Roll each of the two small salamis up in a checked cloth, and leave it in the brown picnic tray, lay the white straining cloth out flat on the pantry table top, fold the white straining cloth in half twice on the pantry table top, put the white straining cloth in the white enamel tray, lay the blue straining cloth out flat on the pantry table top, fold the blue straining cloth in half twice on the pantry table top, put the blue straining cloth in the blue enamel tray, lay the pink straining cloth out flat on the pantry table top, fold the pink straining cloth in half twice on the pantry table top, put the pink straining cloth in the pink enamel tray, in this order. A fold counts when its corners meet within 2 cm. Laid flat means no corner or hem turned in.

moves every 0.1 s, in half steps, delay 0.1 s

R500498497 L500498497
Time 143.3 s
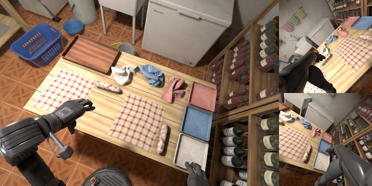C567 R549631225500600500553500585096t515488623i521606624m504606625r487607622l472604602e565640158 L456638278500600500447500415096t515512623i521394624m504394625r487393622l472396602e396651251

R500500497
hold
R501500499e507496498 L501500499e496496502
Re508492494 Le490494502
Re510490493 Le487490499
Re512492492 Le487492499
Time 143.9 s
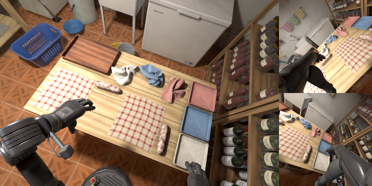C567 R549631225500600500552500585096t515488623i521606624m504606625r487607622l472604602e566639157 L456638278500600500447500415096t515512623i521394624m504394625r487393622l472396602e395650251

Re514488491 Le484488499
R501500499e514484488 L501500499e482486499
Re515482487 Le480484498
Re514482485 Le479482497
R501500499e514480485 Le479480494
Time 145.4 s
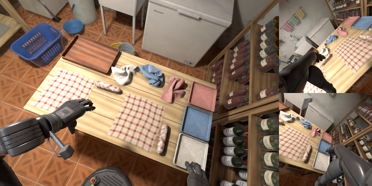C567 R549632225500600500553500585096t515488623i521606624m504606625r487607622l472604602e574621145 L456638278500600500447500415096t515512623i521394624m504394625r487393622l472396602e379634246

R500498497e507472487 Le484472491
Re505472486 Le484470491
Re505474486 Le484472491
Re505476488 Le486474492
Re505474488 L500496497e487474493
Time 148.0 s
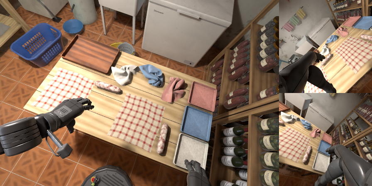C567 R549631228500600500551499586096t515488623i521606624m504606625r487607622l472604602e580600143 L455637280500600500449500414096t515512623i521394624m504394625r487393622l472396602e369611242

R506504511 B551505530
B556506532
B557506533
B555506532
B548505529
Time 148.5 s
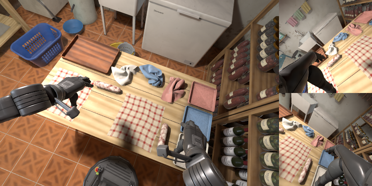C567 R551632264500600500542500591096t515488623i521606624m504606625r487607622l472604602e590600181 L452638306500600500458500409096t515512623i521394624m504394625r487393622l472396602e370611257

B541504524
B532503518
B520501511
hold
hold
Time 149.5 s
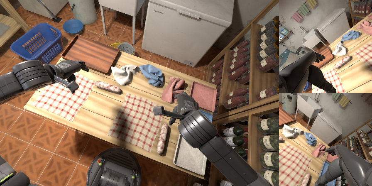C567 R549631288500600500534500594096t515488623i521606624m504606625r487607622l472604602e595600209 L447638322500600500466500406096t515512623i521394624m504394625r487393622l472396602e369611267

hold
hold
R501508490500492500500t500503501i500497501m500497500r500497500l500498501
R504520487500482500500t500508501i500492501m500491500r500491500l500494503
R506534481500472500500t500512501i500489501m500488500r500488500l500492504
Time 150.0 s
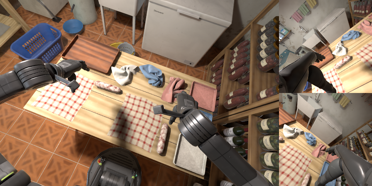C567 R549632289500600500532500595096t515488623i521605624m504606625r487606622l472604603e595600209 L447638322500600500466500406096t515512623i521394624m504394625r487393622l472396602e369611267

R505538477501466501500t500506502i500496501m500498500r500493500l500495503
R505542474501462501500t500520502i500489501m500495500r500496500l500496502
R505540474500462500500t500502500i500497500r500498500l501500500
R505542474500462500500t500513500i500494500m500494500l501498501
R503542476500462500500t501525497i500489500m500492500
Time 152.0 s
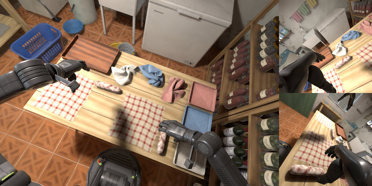C567 R553677267500600501418500557078t515500625i521593626m504593625r488594622l473595607e610632187 L447638322500600500466500406096t515512623i521394624m504394625r487393622l472396602e369611267

R505540480500464500500
R502532483500472500500
R501522487500482500500
R500510492500490500500
hold
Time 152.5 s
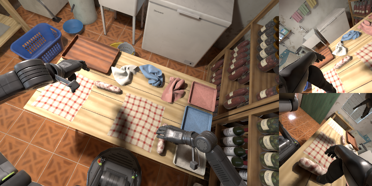C567 R554686262500600501405499533078t515500625i521593626m504593625r488594622l473595607e610635187 L447638322500600500466500406096t515512623i521394624m504394625r487393622l472396602e369612267

hold
hold
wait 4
R500514500
R500534500
R501554501
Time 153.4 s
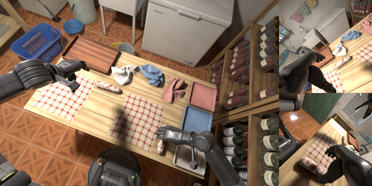C567 R554688262500600501405499531078t515500625i521593626m504593625r488594622l473595607e610636187 L447638322500600500466500406096t515512623i521394624m504394625r487393622l472396602e369612267

R502566504
R502572504
R500570503e495520512
R500554503
R499536501
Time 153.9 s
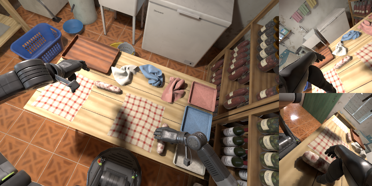C567 R554706263500600500405500531078t515500625i521593626m504593625r488594622l473595607e609642189 L447638322500600500466500406096t515512623i521394624m504394625r487393622l472396602e369611267

R501518499
R501504499
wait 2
Rt500505500i500495500m500494500r500495500l500495502
Rt500510500i500489500m500489500r500489500l500490502
Rt500511500i500489500m500488500r500488500l500489502
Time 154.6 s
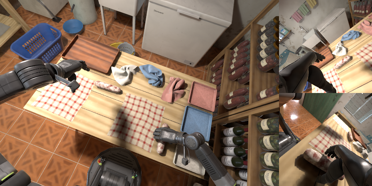C567 R554709263500600501405500531076t515501625i521592626m504592625r488593622l473594608e609643190 L447638322500600500466500406096t515512623i521394624m504394625r487393622l472396602e369611267

Rt500510500i500489500m500488500r500488500l500489500
Rt500510500i500489500m500488500r500488500l500490500
Rt500510500i500488500m500488500r500488500l500490500
Rt500510500i500487500m500488500r500488500l500489500
Rt500502500i500494500m500500499r500500499l500495500
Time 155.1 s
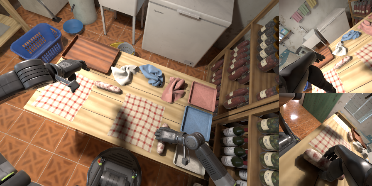C567 R554709263500600501405500531041t515517625i521574626m504573626r488574622l473575609e609643190 L447638322500600500466500406096t515512623i521394624m504394625r487393622l472396602e369611267

Rt500504499i500498499m500499499r500499499l500495500
Rt500514497i500496498m500498498r500498499l500498500
Rt501522495i500491497m500494498r500498500
R499498499t501523495i500490498
Ri499488497m500493498r500497500l500498500
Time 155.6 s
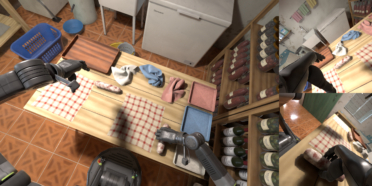C567 R555709263500600500405500531038t516518624i521571625m504571625r487571621l473568610e609643190 L447638322500600500466500406096t515512623i521394624m504394625r487393622l472396602e369611267

Rt500522495
hold
Rr501496499l500498499
hold
R499494499
R497478500500502500500
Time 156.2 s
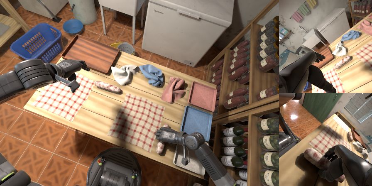C567 R554709263500600501405500531037t516518624i520571625m503570625r488570621l472567609e609643190 L447638322500600500466500406096t515512623i521394624m504394625r487393622l472396602e369611267

R496458502500506500500
R490444505499512499500
R483442506499516499500
R476456508500524500500
R475474512500532500500t498522495r500497499l501500500
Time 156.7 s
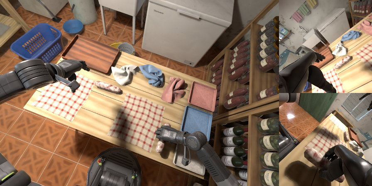C567 R552700264500600500407500538037t516518624i520570625m503570625r488570621l472566609e609640190 L447638322500600500466500406096t515512623i521394624m504394625r487393622l472396602e369611267

R472488515500536500500e500486506
R468494517500538500500e498486514
R468494517501538499500
R468496517501536499500
R467496515501538501500
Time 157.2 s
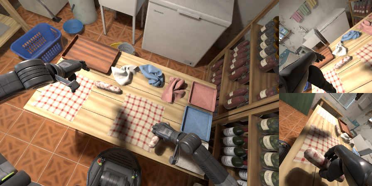C567 R545697269501600499423501564037t515518624i520570625m503570625r487570621l473567609e609637192 L447638322500600500466500406096t515512623i521394624m504394625r487393622l472396602e369611267

R468496514501538501500
R469496515500538500500
R468498514500538500500
R468498514500538500500
R468496517500538500500
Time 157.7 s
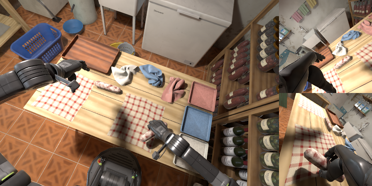C567 R537697273500600500448501586037t515518624i520570625m503570625r487571621l473567609e607637199 L447638322500600500466500406096t515512623i521394624m504394625r487393622l472396602e369611267

R468494517500538500500e481504547
R468496517500538500500
R469496515501538499500
R467496515501538499500
R468496514503538500500
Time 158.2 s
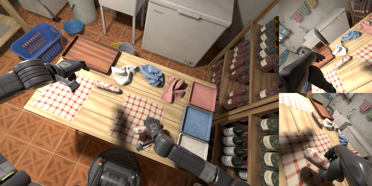C567 R529697278500600499480501598037t515518624i520570625m503570625r487571621l473567609e601640212 L447638323500600500466500406096t515512623i521394624m504394625r487393622l472396602e369611267

R468496514501538501500
R469496515500538500500
R468498514500536500500
R467504515500536500500t498522495i501488498l499500500
R469516515500534500500e444514552
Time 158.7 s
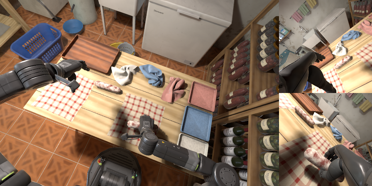C567 R521697282500600500513500599037t515518624i520570625m503570625r487571621l473567609e591644226 L447638323500600500466500406096t515512623i521394624m504394625r487393622l472396602e369611267

R472534515500528500500e448524542
R476548511501520499500e456530530
R486548503500510500500
R496534502
R501516499500500500500
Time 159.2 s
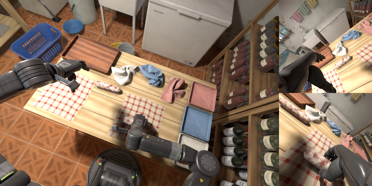C567 R514706286500600500534500594037t515518624i522570626m504570625r487571621l472567609e580650234 L447638323500600500466500406096t515512623i521394624m504394625r487393622l472396602e369611267

hold
hold
hold
R501498499t500511498i500494499m501496499r500498500
Rt499500500i500499500m500499500r500499500
Rt500499500i500501500m500501500r500501500l500501500
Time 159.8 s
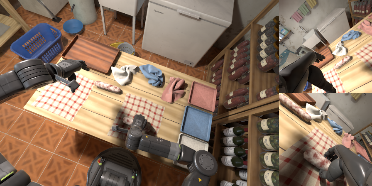C567 R514709286500600500534500594038t515518624i522570626m504571625r487571622l472567609e580652234 L447638323500600500466500406096t515512623i521394624m504394625r487393622l472396602e369611267

Rt500499500i500502500m500502500r500502500l500502500
Rt500499500i500503500m500503500r500503500l500503500
Rt500498500i500503500m500503500r500503500l500504500
Rt500493500i500510500m500508500r500509500l500513500
Rt500492500i500512500m500512500r500512500l500515501
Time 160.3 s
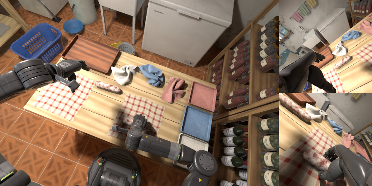C567 R514708286500600500534500594045t515514625i522574626m504574625r487574622l472571609e580652234 L447638323500600500466500406096t515512623i521394624m504394625r487393622l472396602e369611267

Rt500495500l501512500
Rl501505500
Rl500503500
Ri499500500
hold
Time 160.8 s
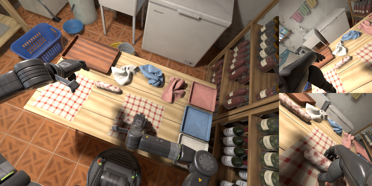C567 R514708286500600500534500594062t514508625i522585626m504585625r487586622l473587609e580652234 L447638323500600500466500406096t515512623i521394624m504394625r487393622l472396602e369611267

hold
hold
hold
R501498496
hold
R503498497
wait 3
R500480497 L508516486500502500500t500495501i500505501m500506500r500506500l500504502
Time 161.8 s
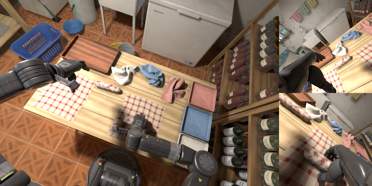C567 R514709286500600500534500594062t514508625i521585626m504585625r487586622l472588610e580652234 L447638323500600500466500406096t515512623i521394624m504394625r487393622l472396602e369611267

R500462497 L516536471500506500500t500489501i500511501m500511500r500511500l500508504
R501444496 L521556457500510500500t500489501i500512501m500512500r500512500l500508504
R503436494e506462505 L526568448500512500500t500488500i500512500m500512500r500512500
R508442486500498500500 L530570444501512501500t500488500i500511500m500512500r500512500l501506503
R515456478500494500500 L536566441500510500500t500488500i500511500m500512500r500512500l501510503
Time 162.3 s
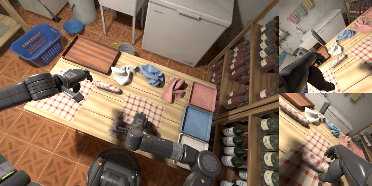C567 R514699286500600500534500594062t515508625i521585626m504585625r487586622l472588610e581647235 L451649315500600500460500408077t515500624i521408626m504407625r488406622l472404606e368615267

R523474464500490500500 L543560436500510500500t500487500i500511500m500512500r500512500l500514502
R528488455500488500500 L547558434500510500500t500489500i500512500m500512500r500512500l500514501e513502515
R531498449500488500500 L548554436500510500500t500490500i500511500m500511500r500511500l500511500
R531498449500486500500 L548556436500508500500t500492500i500506500m500505500r500505500l500504500
R532498448500486500500 L548556436500508500500t500498500i500504500m500504500r500504500l500505500
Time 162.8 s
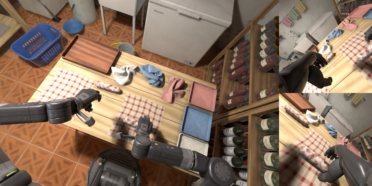C567 R520693277500600500526500596062t515508625i521585626m504585625r487586622l472588610e589643228 L461665300500600500452500412041t515482624i521426626m504426625r488425622l472422609e370617270

R532498448500486500500 L548556436500510500500t500497500
R532500448499488501500 L548556436500510500500t500496499i500504499m500503499
R532500448499486501500 L546556436499508499500t500499500i500500499m500501500e558512540
R532504451499486499500 L544558440499508499500i500499500e567516540
R529510454499488499500 L540564445500508500500t500501500
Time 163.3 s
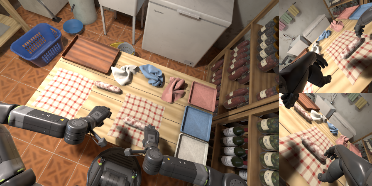C567 R528693264500600500514500599062t515508625i521585626m504585625r487586622l472588610e600642214 L473680284500600500446500416030t515476624i521432625m504430625r488429622l472427609e383620280

R520522461 L532572456500506500500
R513530468e516510465 L524576468
R508532477500500500500 L515564481
R504522487 L507544490
R501512493 L501522496
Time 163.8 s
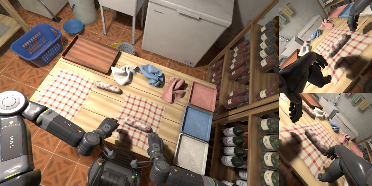C567 R533699255500600500509500600062t515508625i521585626m504585625r487586622l472588610e605644202 L481697274500600500442500418032t515477624i521429625m504430625r488429622l472427609e397630288

hold
hold
R500498500
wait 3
R499498501 L499496499
hold
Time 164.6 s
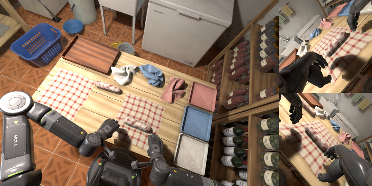C567 R533701254500600500509500600062t515508625i521585626m504585625r487586622l472588610e605645201 L481700274500600500442500418032t515477624i521429625m504430625r488429622l472427609e398633288

hold
hold
R499506499t500505500i500496500m500494500r500494500l500496500 L499506499
R499512499503498500500t500511500i500491500m500489500r500489500l500490500 L499514499501500499500
R497520497t500511500i500490500m500488500r500488500l500490499 L499522499e501512501
R497524497503500500500t500511500i500489500m500493500r500495500l500491499 L497526500504500498500e504514501
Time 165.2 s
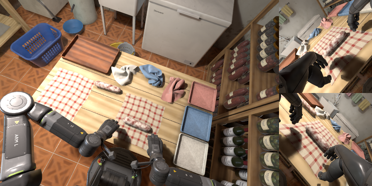C567 R533702255501600501508499600049t515515625i521579626m504578625r487578622l473580610e605646201 L481702273500600500442500418032t515477624i521429625m504430625r488429622l472427609e398634288

R497528500503500500500t500503500m500495500r500495500l500497500 L499526499504500498500
R497528500504500501500t500503500m500497500l500497500 L500528497503500497500
R497528497t501502499i500497499m500498500 L500528497503500497500
R498526496503500500500t501509498i500495498m500497499 L499526499
R499520499504500498500t500501500i500500499m500499500 L499520499503500500500
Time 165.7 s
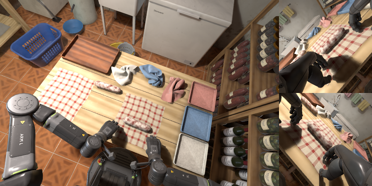C567 R532710255500600503508497600032t515523624i521569625m504571625r487571622l473573609e604651200 L481710273502600503442503418032t515477624i521429625m504430625r488429622l472427609e398639288

R499514499i500502500 L500514500
Ri500503501 L499508499501500499500
hold
Rt500495501 Lt501501501
Rt501495501
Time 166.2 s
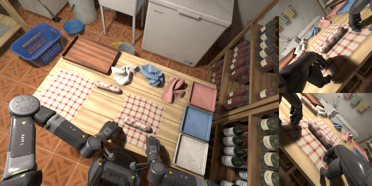C567 R532711254501600505508495600029t514526624i521570625m504570625r487571622l473573609e604653200 L481711273503600504442505419031t514476624i521429625m504430625r488429622l472427609e399641288

Rt501494501
R501508501t501501501i500495500m500495500r500495500l500495500 L500508503t501497501i500505500m500505500r500505500l500505500
R500506503t500502501 L500508506
R502506504i500495500m500495500r500495500l500495500 L502508507t501496500i500505500m500505500r500505500l500505500
R502506507t501503500i500495500m500495500r500495500l500495500 L503508508t501494500i500505500m500505500r500505500l500505500
R502506510t501505500i500495500m500495500r500495500l500495500 L505508510i500505500m500505500r500505500l500505500
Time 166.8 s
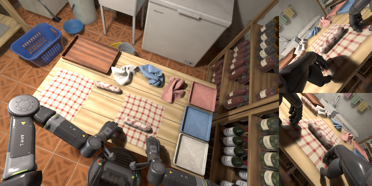C567 R532711255501600505508495600024t514526625i521565625m504565625r487566622l473568609e604653200 L481711273502600503442504419026t514476625i521435625m504435625r488435622l472432609e398641288

R503506511i500495500m500495500r500495500l500495500 L506506511t501493500i500505500m500505500r500505500l500506500
R503506511t501505500i500495500m500495500r500495500l500495500 L506506511t501492500i500506500m500505500r500505500l500506500
R502504510t501505500i500495500m500495500r500495500l500496500e499496504 L505506510t501492499i500505500m500505500r500505500l500506500
R502504507t500506500i500494500m500495500r500495500l500495500e499496504 L503506508t501492499i500506500m500505500r500505500l500506500
Rt500506500i500494500m500495500r500494500l500495500 Lt501492499i500506500m500505500r500505500l501506500
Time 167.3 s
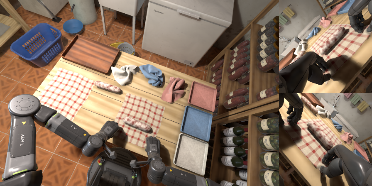C567 R532711257501600504508496600011t515531625i521557626m504557625r487558622l473560609e604652201 L482711275503600504442504419012t514470625i521443626m504443626r488443622l472441609e399641288

Rt500506500i500494500m500495500r500494500l500495500 Li500506500m500505500r500505500l501506500
Rt500506500i500494499m500495500r500494500l500495500 Lt501494500i500506499m500506500r500506500l500506500
Rt500506500i500494499m500494500r500494500l500495500 Lt500495500i500506499m500506500r500506500l500505500
Rt500506500m500495500r500495500l500495500 Lt500494500m500505500r500505500
Rt501506499i500497499m500498499l500495500 Lt500493499i500503499
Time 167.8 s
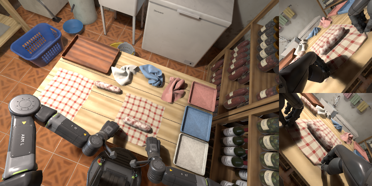C567 R532711257501600505508495600000t514537625i521551626m504550626r487549622l473553609e604652201 L483711275503600504442505419000t514463625i521451625m504451626r487451622l472450610e399641288

Rt501509497i500496498m501497498l500497500 Lt501492499
R501506501t502514496i499494498m501495498 Lt501491499
Rt502515495i499493498m501495498 Lm500501499
Lt501491499
Lt501491497i499504499m500502499
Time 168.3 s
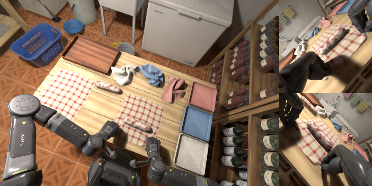C567 R532711257501600505508495600000t514538625i521549625m504549626r487547622l473549609e604652202 L483711275503600504442505419000t514462626i521452625m504453626r487453622l472451610e399641288

Lt502486495i499506498m500503498
Lt502483494i499507497
hold
hold
R501500501 L497500503
R501494501 L497496503
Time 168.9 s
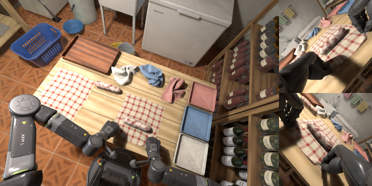C567 R532711257501600505508495600000t514538625i521549625m504549626r487547622l473549609e604652202 L483711275503600504442505419000t514459625i521453625m504453625r487453622l472451610e399641288

R501488501 L499488501
R500480500 L500480500
R499478499 L500476497e501482501
R499478499 L500478497e500480503
R497482500 L500484497
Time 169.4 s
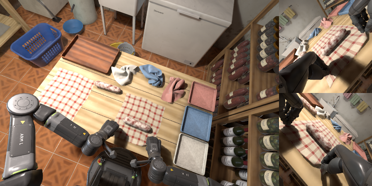C567 R532708257501600505509495600000t514539625i521549625m504549626r487547622l473549609e604650202 L483708276503600504442505418000t513459625i521453625m503453625r487453622l472451610e399639288

R499488499 L500488500t502497499i500499500m500499500r500498500l500499500
Lt502498499i500497501m501497500r500496500l500496500
R500496500
R500498500
Lt501493498i500501499
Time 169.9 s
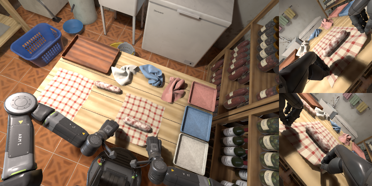C567 R532706257501600505508495600000t514539625i521549625m504549626r487547622l473549609e604649202 L483706275503600504442505418000t514460625i521451625m504451625r488450622l472448609e399637288

Lt501491497m500501499
Lt501492498
Lt502493499
hold
R500500497 Lt502495498i500499500m499500500
Lt502497499i500498501
hold
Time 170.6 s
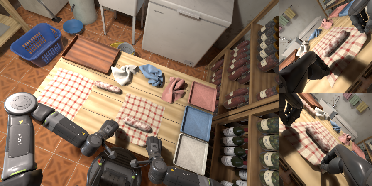C567 R532706257501600505508495600000t514539625i521549625m504549626r487547622l473549609e604649202 L483706276503600504442505418000t514459625i521451625m504450625r487449622l472447610e399637288

R499498499 Lt502494498i500501500m501501500
Lt502493498m501501500
hold
Lt501493498
Lm500501499
Lt501494498
hold
Lt501493498i499504498
hold
Lm500502499
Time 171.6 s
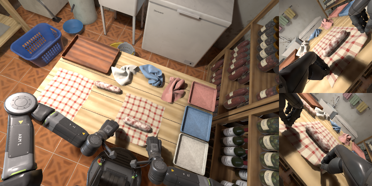C567 R532706257501600505508495600000t514539625i521549625m504549626r487547622l473549609e604649202 L483706276503600504442505418000t514458625i522449626m504449625r487449622l472447610e399637288

Lt502491497i499505498
Lt502491497
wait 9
L497502506499500501500t502494498i500503499m500500499r500498500l500498500
L495504509497500503500t501508500i501491501m500490501r499487501l498488501
L496502507t501525501i501477501m500478502r500476501l498478501
Lt501531500i501475500m500476500r500474500l500474500
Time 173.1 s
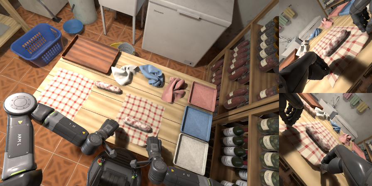C567 R532706257501600505508495600000t514539625i521549625m504549626r487547622l473549609e604649202 L482706277502600503442503418000t514457624i521447626m504447625r487446622l472444610e398636288

Li499480499m500484499r501484499
Li499489499m500488499r500490499l502489498
hold
Li500497500m500495500
hold
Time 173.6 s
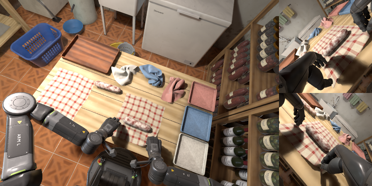C567 R532706257501600505508495600000t514539625i521549625m504549626r487547622l473549609e604649202 L482706277501600503442503418053t515488624i521419626m504420625r487419622l472417609e398636288

L500508500
L500520500
L499526499
L499526499
L499516499
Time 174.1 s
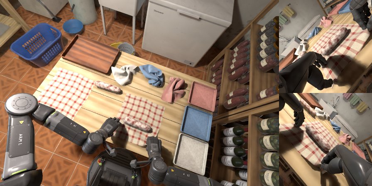C567 R532706257501600505508495600000t514539625i521549625m504549626r487547622l473549609e604649202 L482710277501600503442503418055t515488624i521418626m504418625r487418622l472416609e398639288

hold
hold
Lt501497501i500502500m500502500r500502500l500504500
Lt501494501i500505500m500505500r500505500l500506500
Lt501494500l500506500
L499506501t501495500i500505500m500505500r500505500l500507500
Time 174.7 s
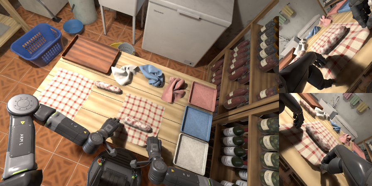C567 R532706257501600505508495600000t514539625i521549625m504549626r487547622l473549609e604649202 L482711277501600502442502418052t514488624i521420626m504420625r487420622l472419609e398640288

Li500506500m500505500r500506500l500506500
Lt501495500i500506500m500505500r500506500l500506500
Li500506500m500505500r500506500l500506500
Li500506500m500505500r500506500l500505500
Lt501494500i500506500m500505500r500506500l500505500
